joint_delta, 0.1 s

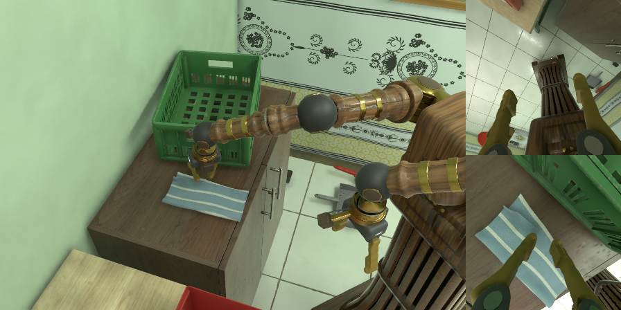R joints 106 -1 -45 61 40 -54 60, 572 -469 52, 0 -22 -97, -99 13 -3, 25. L joints 149 -2 41 97 -22 -59 49, 414 14 232, 0 0 -100, 0 -100 0, 100. Torso joints 394. Camera 860 368 1048, -29 -63 -72, -90 43 -1

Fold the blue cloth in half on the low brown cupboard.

R500514513494496542390496
